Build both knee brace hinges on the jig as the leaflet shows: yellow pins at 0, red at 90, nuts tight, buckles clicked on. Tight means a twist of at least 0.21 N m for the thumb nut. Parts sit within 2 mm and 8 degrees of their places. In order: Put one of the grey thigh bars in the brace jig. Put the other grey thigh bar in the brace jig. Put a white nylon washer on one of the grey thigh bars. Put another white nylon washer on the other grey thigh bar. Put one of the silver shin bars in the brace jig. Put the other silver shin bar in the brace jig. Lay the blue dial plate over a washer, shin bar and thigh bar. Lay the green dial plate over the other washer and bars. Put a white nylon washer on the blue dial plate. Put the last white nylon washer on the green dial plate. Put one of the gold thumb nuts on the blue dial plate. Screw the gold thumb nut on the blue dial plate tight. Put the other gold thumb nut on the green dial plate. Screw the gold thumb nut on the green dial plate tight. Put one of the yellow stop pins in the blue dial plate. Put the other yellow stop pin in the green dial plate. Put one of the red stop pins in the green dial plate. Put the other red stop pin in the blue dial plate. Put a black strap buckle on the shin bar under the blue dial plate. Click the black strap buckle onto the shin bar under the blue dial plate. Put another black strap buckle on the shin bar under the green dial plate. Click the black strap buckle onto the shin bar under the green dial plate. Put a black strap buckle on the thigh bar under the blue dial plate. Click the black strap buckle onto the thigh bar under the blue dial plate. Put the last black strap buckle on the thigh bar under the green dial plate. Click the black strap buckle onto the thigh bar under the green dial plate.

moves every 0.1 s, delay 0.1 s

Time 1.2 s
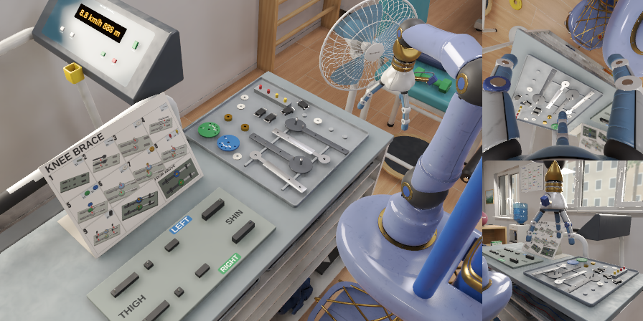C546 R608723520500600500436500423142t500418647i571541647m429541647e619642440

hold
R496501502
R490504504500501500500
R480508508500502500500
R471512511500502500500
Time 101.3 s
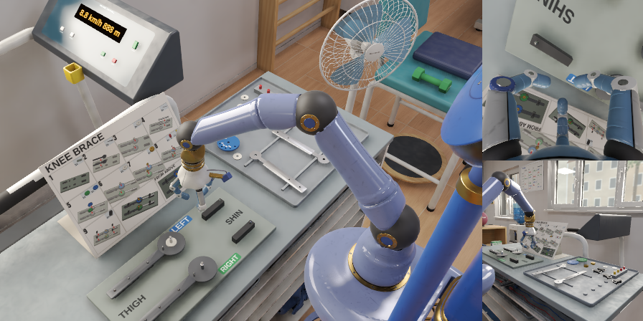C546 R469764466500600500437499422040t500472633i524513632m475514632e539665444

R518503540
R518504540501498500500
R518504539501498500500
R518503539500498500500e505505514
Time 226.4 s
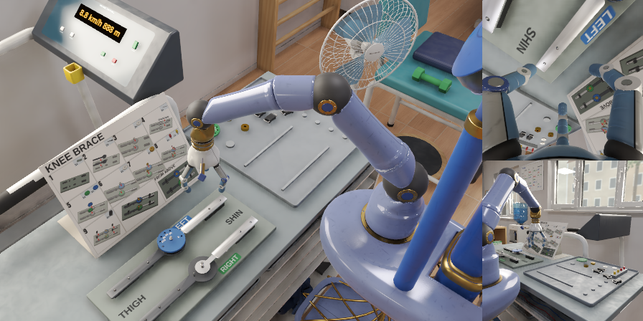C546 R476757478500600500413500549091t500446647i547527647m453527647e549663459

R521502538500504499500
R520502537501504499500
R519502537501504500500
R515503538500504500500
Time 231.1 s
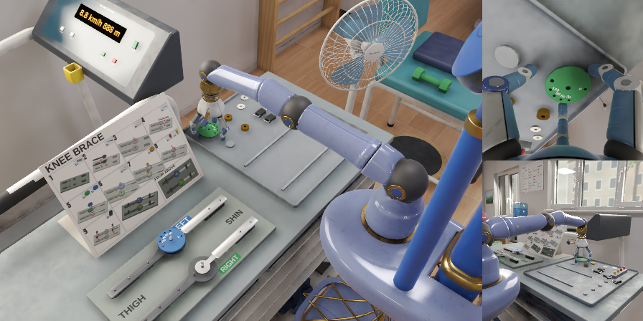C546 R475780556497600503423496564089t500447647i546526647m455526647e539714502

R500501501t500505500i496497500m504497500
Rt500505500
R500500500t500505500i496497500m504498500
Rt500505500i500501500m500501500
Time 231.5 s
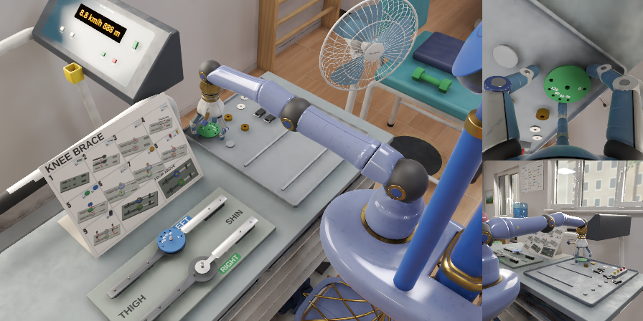C546 R475780556497600503423496564082t500452647i543525647m457524647e539716502

Rt500505500i500501500m500501500
Rt500505500
Rt500505500
Rt500505500
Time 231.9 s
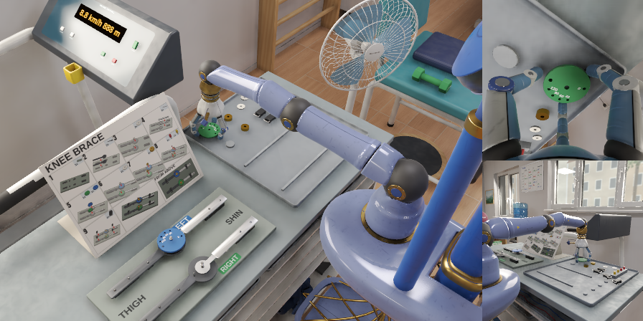C546 R475780556497600503423496564079t500458647i543525647m457525647e539716502

Rt500505500
Rt500505500
Rt500506500
Rt500503499i495497500m505497500
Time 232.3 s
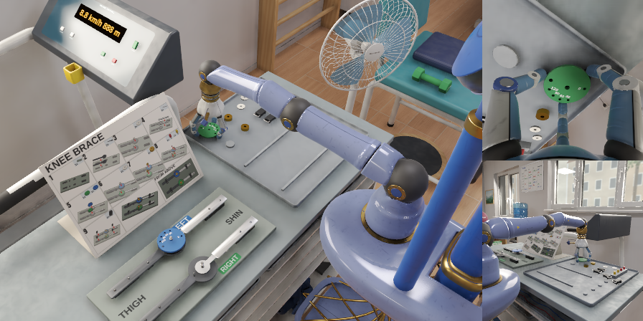C546 R475780556497600503423496564075t500463647i543525647m457525647e539716502

Rt500505498i490494499m510494499
Ri489494499m511493499
hold
Rt500505499i491496499m510495499
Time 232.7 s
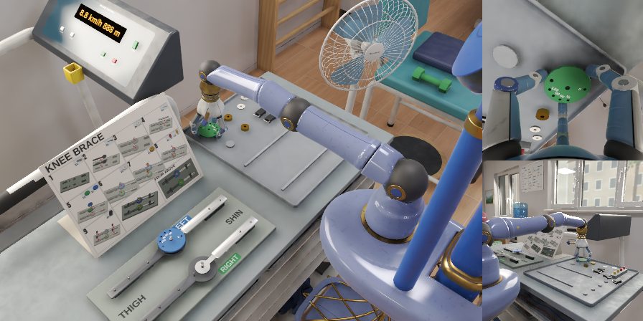C546 R475780556497600503423496564072t500465646i542524647m458524647e539716502

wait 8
Rm511497499
hold
hold
R500499500
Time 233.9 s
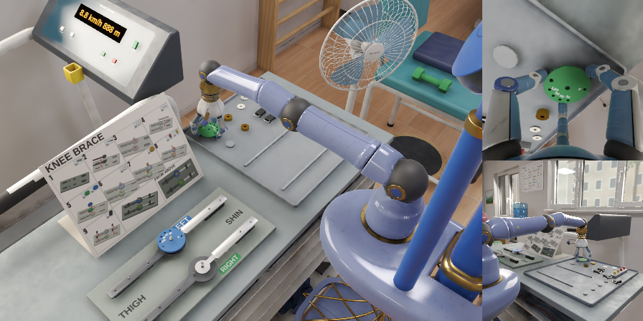C546 R475780556497600503423496564072t500465646i542524647m458525647e539716502

R500498500
R501497499i490497499m510495499
R501496499
R501496499
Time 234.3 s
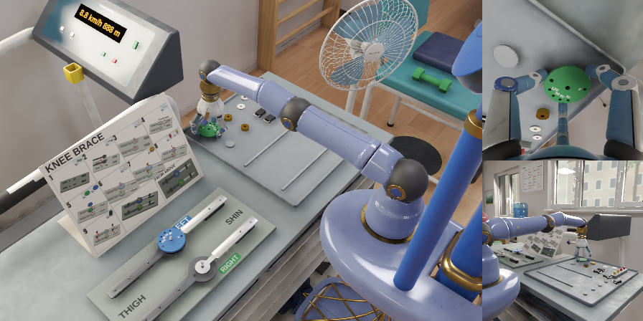C546 R475779556497600503423496564072t500465646i542524647m458525647e539715502

R502498499
R501498499
hold
R500499500
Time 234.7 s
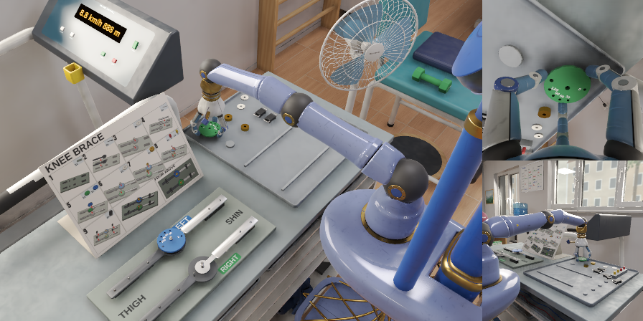C546 R475778556497600503423496564072t500465646i542524647m458524647e539711501

hold
hold
hold
R501499500500502500500
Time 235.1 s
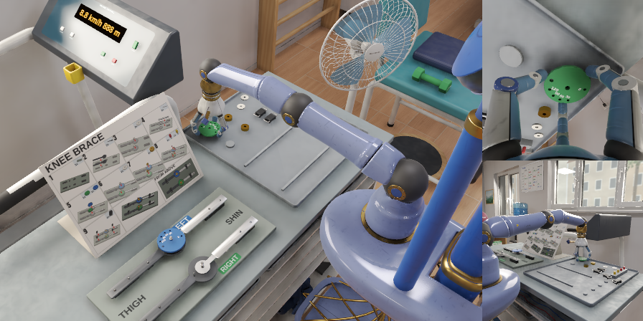C546 R475778556497600503423496564072t500465646i542524647m458524647e539711501

R503499499500505500500
R503498497500509500500
R504497496500512500500
R504497495501514500500
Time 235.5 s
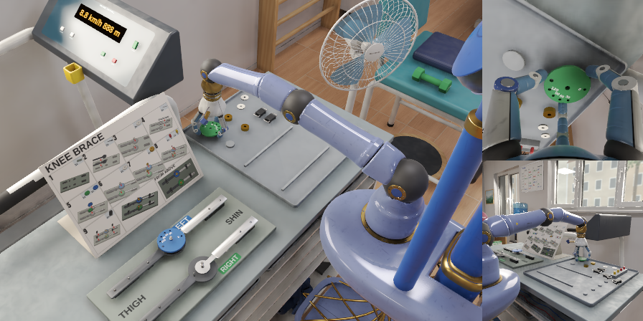C546 R476778555497600503430496572072t500465646i542524647m458524647e539708500

R505497495501515500500
R506498495500516500500t500504499i490497499m510497499
R506499494500517500500
R506498493500517500500
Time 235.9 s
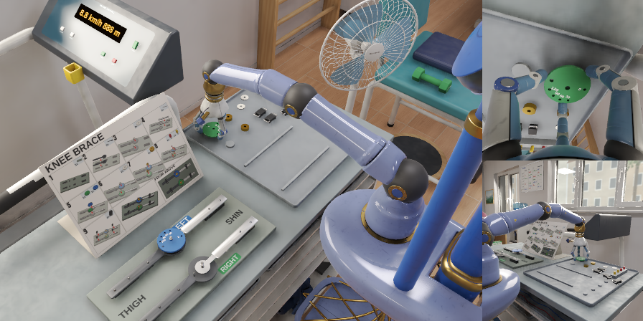C546 R479777553498600504449495586072t500465646i542524647m458525647e540700497

R506498493500516500500
R506499494500516500500
R505499493500517499500
R505499493500517499500
